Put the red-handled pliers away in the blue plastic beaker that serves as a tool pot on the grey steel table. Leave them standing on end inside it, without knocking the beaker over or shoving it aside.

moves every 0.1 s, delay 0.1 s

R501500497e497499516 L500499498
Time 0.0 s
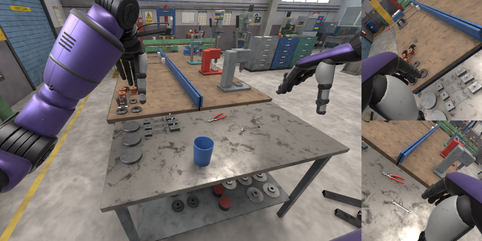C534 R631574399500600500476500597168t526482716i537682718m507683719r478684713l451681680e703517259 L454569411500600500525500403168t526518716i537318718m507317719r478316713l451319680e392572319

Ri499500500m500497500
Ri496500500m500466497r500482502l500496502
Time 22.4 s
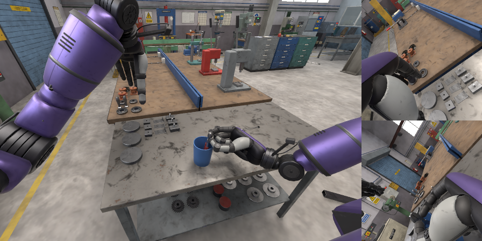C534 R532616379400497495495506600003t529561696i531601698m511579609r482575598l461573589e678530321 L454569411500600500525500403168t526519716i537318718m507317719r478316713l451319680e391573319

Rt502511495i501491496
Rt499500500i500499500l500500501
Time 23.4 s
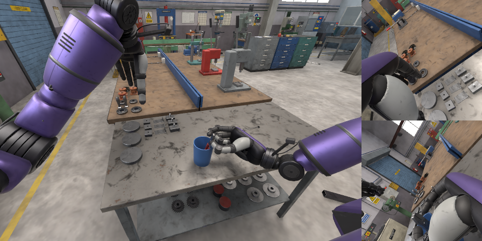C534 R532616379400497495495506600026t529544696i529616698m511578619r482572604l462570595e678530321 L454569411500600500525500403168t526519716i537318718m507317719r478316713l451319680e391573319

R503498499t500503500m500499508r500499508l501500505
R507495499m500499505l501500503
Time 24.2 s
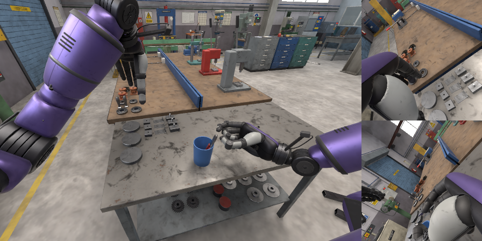C534 R543608380400498496496507600024t529547696i529617698m511576630r482570615l462569604e686526308 L454569411500600500525500403168t526519716i537318718m507317719r478316713l451319680e391573319

R529474501e474456511
R526474500e482468505
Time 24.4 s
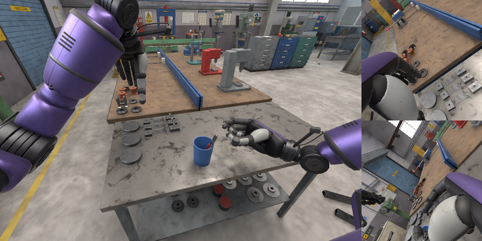C534 R552602380400499498498507600024t529547696i529617698m511576630r482570615l462569604e682509306 L454569411500600499525500403168t526519716i537318718m507317719r478316713l451319680e392572319

R522479499e491485502
R513488499e497500505
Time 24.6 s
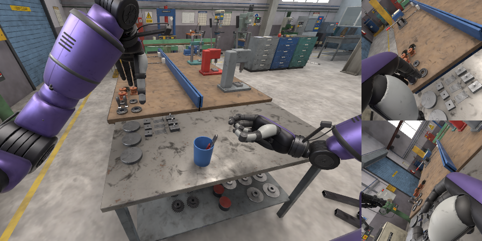C534 R556599380400499497497507600024t529547696i529617698m511576630r482570615l462569604e680505305 L454569411500600499525499403168t526519716i537318718m507317719r478316713l451319680e392573319

R504495499e499511510
Re500515512
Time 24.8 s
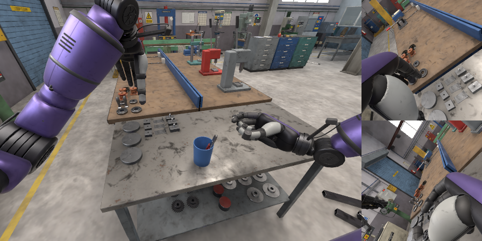C534 R558597380400498496496506600024t529547696i529617698m511576630r482570615l462569604e679501303 L454569411500600500525500403168t526519716i537318718m507317719r478316713l451319680e391573319

hold
R501498498
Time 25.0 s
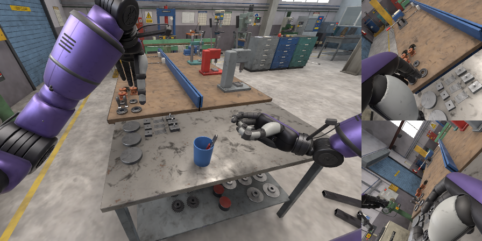C534 R558597380400497495495506600024t529547696i529617698m511576630r482570615l462569604e680502303 L454569411500600500525500403168t526519716i537318718m507317719r478316713l451319680e391573319

hold
hold
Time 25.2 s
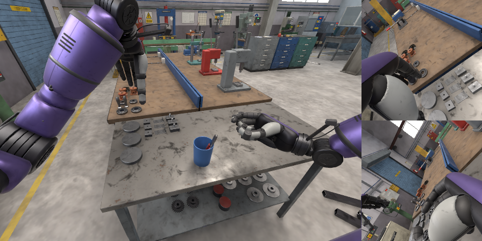C534 R558597380400497495495506600024t529547696i529617698m511576630r482570615l462569604e680503304 L454569411500600500525500403168t526519716i537318718m507317719r478316713l451319680e391573319

R500498498
hold
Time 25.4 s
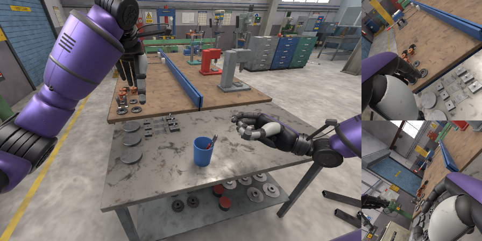C534 R558597380400497495495506600024t529547696i529617698m511576630r482570615l462569604e680503304 L454569411500600500525500403168t526519716i537318718m507317719r478316713l451319680e391573319

hold
hold
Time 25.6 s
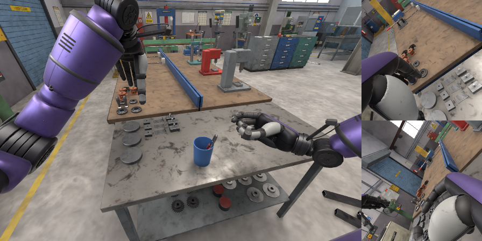C534 R558597380400497495495506600024t529547696i529617698m511576630r482570615l462569604e680503304 L454569411500600500525500403168t526519716i537318718m507317719r478316713l451319680e391573319

hold
hold
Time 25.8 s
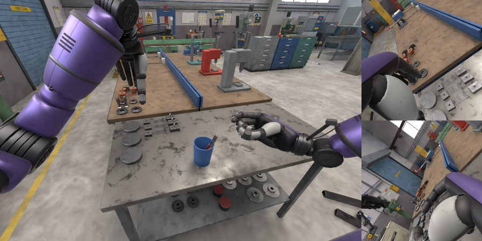C534 R558597380400497495495506600024t529547696i529617698m511576630r482570615l462569604e680503304 L454569411500600500525500403168t526519716i537318718m507317719r478316713l451319680e391573319

hold
hold
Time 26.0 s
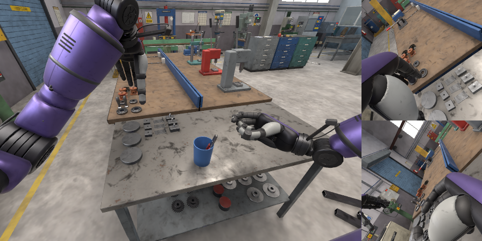C534 R558597380400497495495506600024t529547696i529617698m511576630r482570615l462569604e680503304 L454569411500600500525500403168t526519716i537318718m507317719r478316713l451319680e391573319

hold
hold
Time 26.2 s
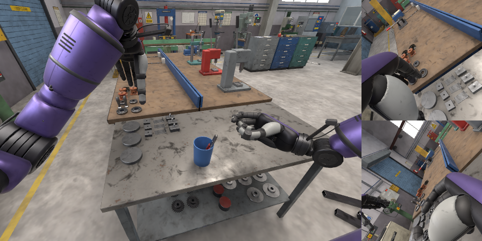C534 R558597380400497495495506600024t529547696i529617698m511576630r482570615l462569604e680503304 L454569411500600500525500403168t526519716i537318718m507317719r478316713l451319680e391573319

hold
hold
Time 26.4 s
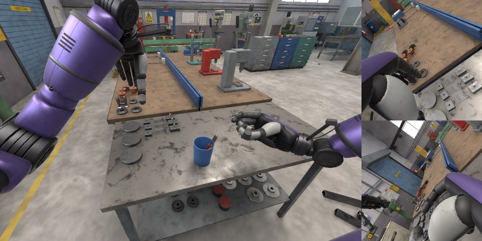C534 R558597380400497495495506600024t529547696i529617698m511576630r482570615l462569604e680503304 L454569411500600500525500403168t526519716i537318718m507317719r478316713l451319680e391573319

hold
hold
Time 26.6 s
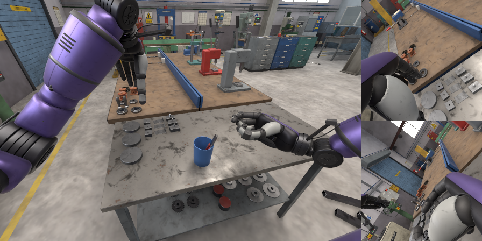C534 R558597380400497495495506600024t529547696i529617698m511576630r482570615l462569604e680503304 L454569411500600500525500403168t526519716i537318718m507317719r478316713l451319680e391573319

hold
hold
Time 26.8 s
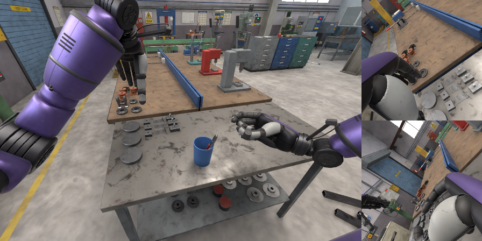C534 R558597380400497495495506600024t529547696i529617698m511576630r482570615l462569604e680503304 L454569411500600500525500403168t526519716i537318718m507317719r478316713l451319680e391573319

hold
